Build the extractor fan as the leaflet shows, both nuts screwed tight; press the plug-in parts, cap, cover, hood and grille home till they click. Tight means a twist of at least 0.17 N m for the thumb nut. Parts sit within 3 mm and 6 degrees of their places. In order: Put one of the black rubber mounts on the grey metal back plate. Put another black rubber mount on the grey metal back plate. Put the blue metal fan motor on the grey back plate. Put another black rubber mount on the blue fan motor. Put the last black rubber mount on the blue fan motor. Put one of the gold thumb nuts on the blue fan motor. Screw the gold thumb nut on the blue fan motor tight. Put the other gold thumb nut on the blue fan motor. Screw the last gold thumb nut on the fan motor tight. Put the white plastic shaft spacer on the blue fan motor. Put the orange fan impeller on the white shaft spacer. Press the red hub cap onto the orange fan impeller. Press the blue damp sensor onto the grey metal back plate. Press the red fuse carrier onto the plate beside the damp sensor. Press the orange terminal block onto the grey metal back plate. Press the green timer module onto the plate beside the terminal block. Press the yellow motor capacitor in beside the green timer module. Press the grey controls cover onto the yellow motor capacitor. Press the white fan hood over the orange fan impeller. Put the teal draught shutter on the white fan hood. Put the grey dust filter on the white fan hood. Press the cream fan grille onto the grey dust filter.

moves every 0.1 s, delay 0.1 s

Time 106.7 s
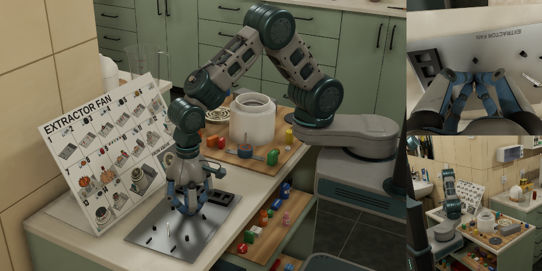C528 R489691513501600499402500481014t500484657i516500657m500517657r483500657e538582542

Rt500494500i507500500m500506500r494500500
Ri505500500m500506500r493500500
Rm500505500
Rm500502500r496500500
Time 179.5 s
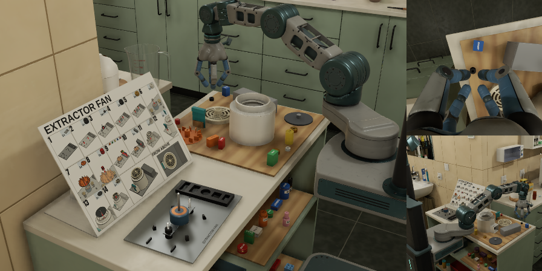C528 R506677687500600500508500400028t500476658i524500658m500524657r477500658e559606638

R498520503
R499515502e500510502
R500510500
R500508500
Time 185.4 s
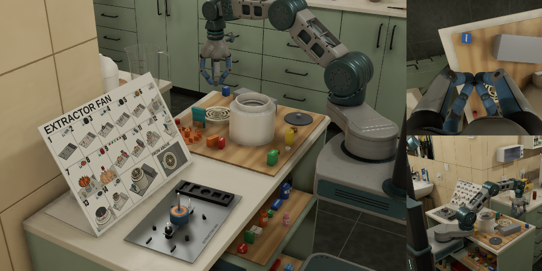C528 R510670677500600500508500400012t500485657i515500658m500516657r484500657e564597633

R514480455
R514480455
R514479454
R514479453e525482477
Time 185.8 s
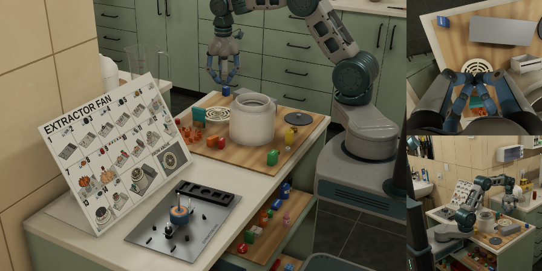C528 R516661658499600501508501400012t500485657i515500658m500516657r484500657e575584622

R512481453499499499500
R508488452499498499500
R501495450499497499500
R498499448499497499500
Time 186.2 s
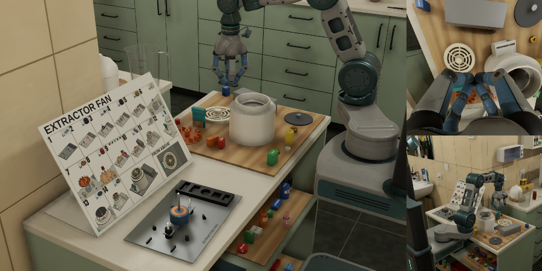C528 R520655638500600501509501400012t500485657i515500658m500516657r484500657e585576612

R498499448499497500500
R498499449499497500500
R497499449
R497499449499497499500
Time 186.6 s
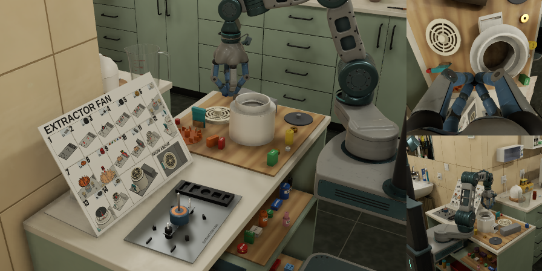C528 R519654616500600501513501401012t500485657i515500657m500516657r484500657e589573604

R498499449500497500500
R498498449500497500500
R497499450499497500500
R493502452499497499500
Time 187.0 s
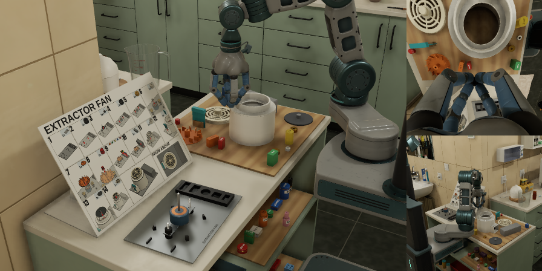C528 R518654593500600501517501402012t500485657i515500657m500516657r484500657e589571598

R488504454499497500500
R485506454499497500500
R485507454500497500500
R485507454500497500500e477509483
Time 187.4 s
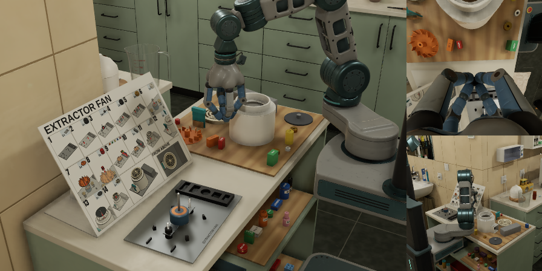C528 R513656573500600500522500402012t500485657i515500657m500516657r484500657e582572592

R486507454500496500500
R487508454499496500500
R485508453499497500500
R485507454500497501500
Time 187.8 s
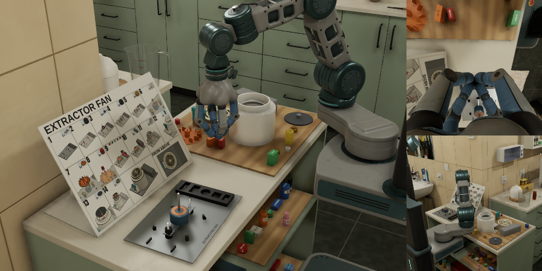C528 R507659553501600500527500404012t500485657i515500657m500516657r484500657e571576584

R486506455500497501500
R486506454499497501500
R485507456499497500500
R487509464
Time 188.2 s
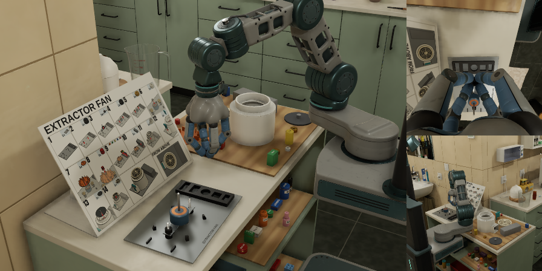C528 R501662533500600500531500405012t500485657i515500657m500516657r484500657e561579573

R488511474
R488511479
R488511479
R488512478e486514484
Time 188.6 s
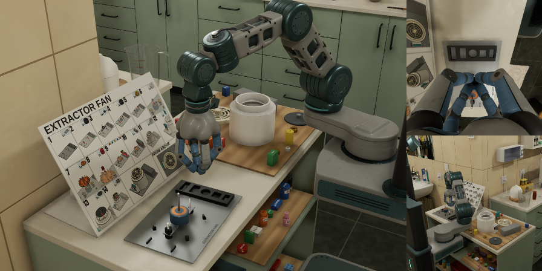C528 R495666522501600500532500405012t500485657i515500657m500516657r484500657e553584563

R489512480
R492512487
R496512494
R498512498
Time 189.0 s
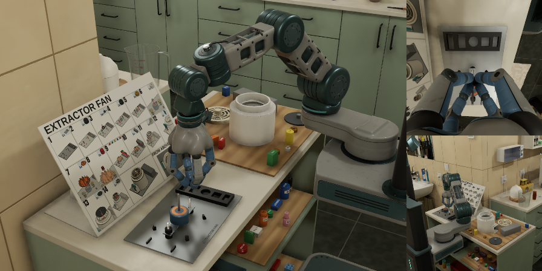C528 R491672515501600500532500405012t500485657i515500657m500516657r484500657e547589557

R499512498
R499507498
hold
hold
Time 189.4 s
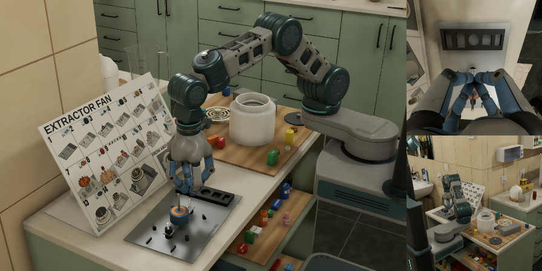C528 R491675514501600500532500405012t500485657i515500657m500516657r484500657e546591556

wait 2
R499503500
R498506500
R498507500500500501500
R498507500
